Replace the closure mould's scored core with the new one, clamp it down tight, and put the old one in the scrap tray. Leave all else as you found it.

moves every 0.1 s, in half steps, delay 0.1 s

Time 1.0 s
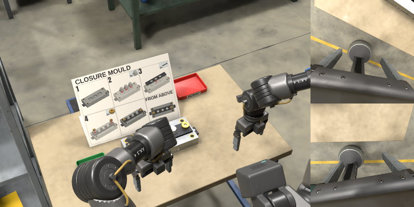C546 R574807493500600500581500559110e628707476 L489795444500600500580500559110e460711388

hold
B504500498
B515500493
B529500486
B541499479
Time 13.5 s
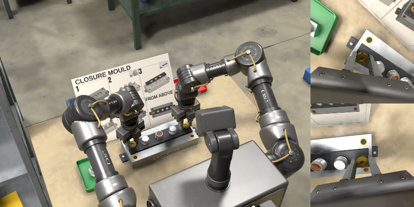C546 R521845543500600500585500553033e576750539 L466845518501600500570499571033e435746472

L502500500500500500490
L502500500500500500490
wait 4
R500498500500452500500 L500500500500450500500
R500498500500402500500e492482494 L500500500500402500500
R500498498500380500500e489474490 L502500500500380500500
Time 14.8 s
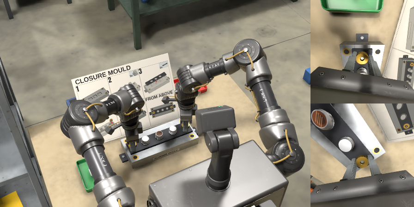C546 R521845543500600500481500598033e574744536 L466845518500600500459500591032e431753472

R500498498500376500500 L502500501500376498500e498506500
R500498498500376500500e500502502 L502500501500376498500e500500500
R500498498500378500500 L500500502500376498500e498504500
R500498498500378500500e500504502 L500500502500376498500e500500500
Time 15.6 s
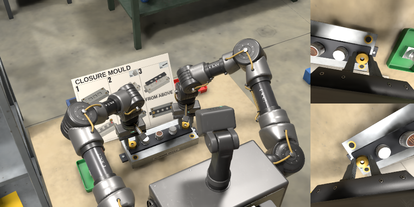C546 R521845543500600500412500453033e574744536 L466845518500600500425500434032e431754472

R500498498500376500500e500502500 L500500502500376500500e500500500
R500498498500376500500e498498499 L500500502500376500500e502496500
R500498498500378500500e500502502 L500500502500378500500e498502500
R500498500500376500500 L500500502500376500500e500498500
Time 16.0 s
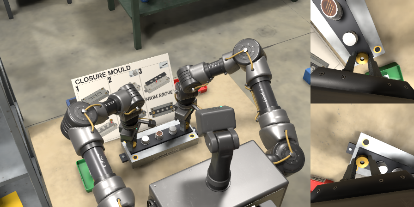C546 R520845543500600500470500404033e574744537 L466845518500600500493500400032e431754472

R500498500500378500500e497496497 L500500500500376500500e498502500
R500498500500378500500e500502500 L500500500500376500500e502498500
R500498500500378500500e500498498 L500500500500376500500e498504499
R500498500500378500500e500502500 L500500500500378500500e500498500
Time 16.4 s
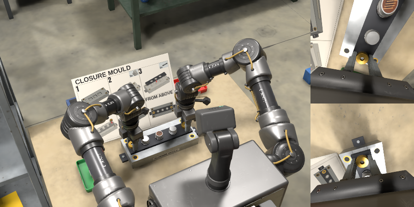C546 R520845543500600500554500416033e574744536 L466845518500600500572500431032e431754472

R500498500500376500500e500498500 L500500500500376500500e498504500
R500498500500378500500 L500500500500378500500e498500500
R500498500500384500500 L500500500500384500500e498502500
R500498500500424500500 L500500500500426500500e500502500
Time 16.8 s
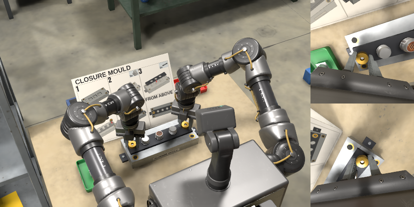C546 R521845543500600500599500487033e573742536 L466844518500600500599500510032e431754472

L500500500500470500500
hold
hold
hold
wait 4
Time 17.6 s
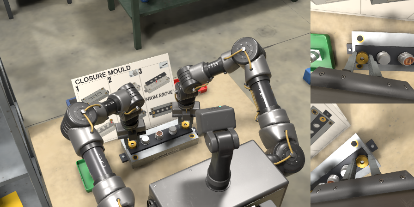C546 R521845543500600500600500500033e573741535 L466844518500600500597500523032e431755472

R498496500500500500514 L500500500500500500514
R500496500500500500508 L500500500500500500509
hold
hold
R500502498500526500500 L500500500500528500500
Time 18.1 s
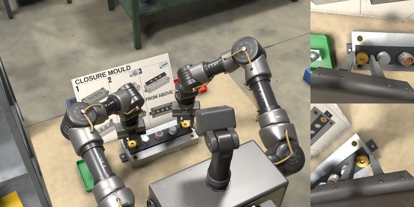C546 R520844543500600500600500498041e573741535 L466845518500600500598500522041e431755472

R500502498500574500500 L502500500500574500500
R500500500500612500500 L502500500500610500500e510476498
R502498500500624500500 L502498500500624500500e514470497
R502500500500624500500 L500498500500626500500e514470497
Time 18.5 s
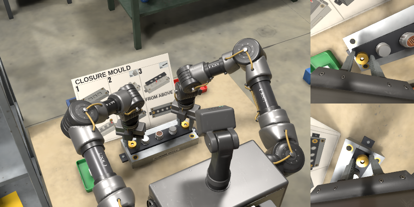C546 R520844543500600500571500429041e574745537 L466845518500600500585500448041e433751472

R500500500500626500500 L500498498500626500500e514472499
R498500500500626500500 L498500500500626500500e516472498
R500500498500626500500 L500500500500626500500e518472498
R500500500500626500500 L502500500500626500500e520472497
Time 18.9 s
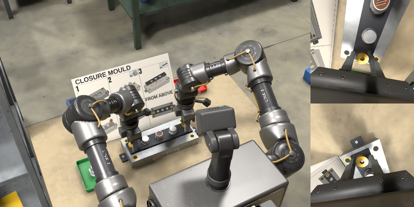C546 R520844543500600500488500401041e576749539 L466845518500600500511500401041e436745472

R500500500500624500500 L502498500502624500500e510482498
R500500500500624500500 L500498500502624500500e506490499
R500500498500624498500e501510504 L498500500500624500500e500498500
R500500500500626498500e498498499 L500500500500626500500e498502500
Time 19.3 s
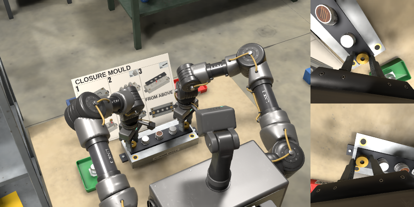C546 R520844543500600499422500438041e577753540 L466844518500600500438500421041e438742472

R500500500502626500500e498502500 L500500500500626500500e500500500
R500500498502626500500e500498498 L500500498500626500500e500500500
R500498498500624500500e500498498 L500498500502624500500e498500499
R500498500500626500500e500504502 L500500500502626500500e498500499
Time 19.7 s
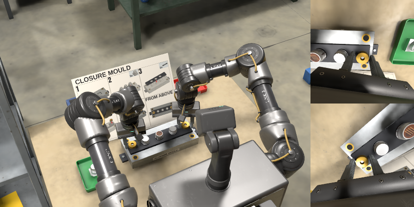C546 R520844543500600500406500534041e577753540 L466844519501600500401501511041e438743472

R500500500500624500500e500498500 L500500500500624500500e498500500
R500502500500626500500e498498500 L500500500500626502500e502498501
R500500500500624500500e500502500 L500500500500624500500e500500500
R500498500500626500500e500500498 L500500498500626500500e498502499
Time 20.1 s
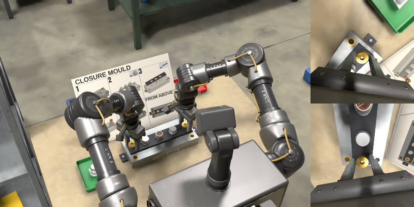C546 R520844543500600500457500590041e577753540 L466844519500600500437500578041e438742472

R500500500500624500500e500504500 L500500498500624500500e500498498
R500500498500598500460e500508502 L500500500500598500460e504492499
R500500500500552500500 L500498500500552500460
L502500500500516500460
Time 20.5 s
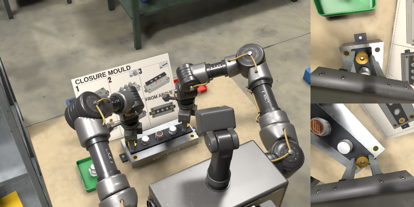C546 R520844543500600500522500597033e577754540 L466845518500600500499500600034e439742472

L500498500502502500466
hold
hold
R501500498500472500500 L500498502500472500500
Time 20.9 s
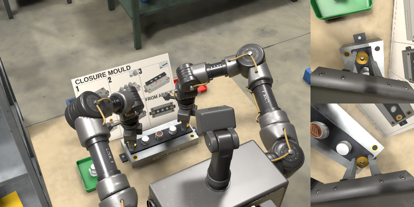C546 R520844543500600500523500597033e577754540 L466845518500600500500500600033e439742472

R501500498500426500500 L500498502500424500500
R502500500500390500500 L500498502500388500500
R502500500500376500500e492476492 L500498502500376500500
R500500500500372500500e489472490 L500498502500372500500
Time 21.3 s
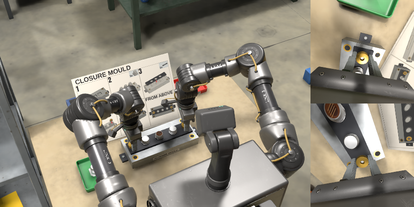C546 R520844543500600500447500585033e577751539 L466844518500600500429500571033e435746472

R500500500500374498500e489476490 L500498502500372500500
R500500500500376498500e490480492 L500498502500374500500
R500500500500376500500e489478490 L500498502500376500500
R500500502500374500500e489476490 L500498502500374500500
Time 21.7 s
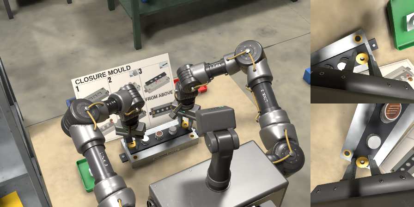C546 R520844543500600500401500512033e575746537 L466844518500600500401500488033e432752472

R500500502500374500500e487478489 L500498502500374500500e492516500
R499500502500376500500e495492497 L500498502500376500500e498504499
R498500500500374500500e496498499 L500498502500374500500e502494500
R498500500500374500500e498500500 L500498502500374500500e500498500
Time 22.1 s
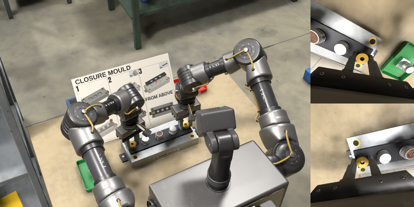C546 R521844543500600500429500430033e574744536 L466844518500600500447500415033e431754472

R498500500500376500500e498500500 L500498502500376500500e500498500
R498500500500374500500e498498499 L500498502500374500500e500502500
R496500501500374500500e498502500 L500498502500374500500e502498500
R496500501500374500500e498498499 L500498502500374500500e500500500
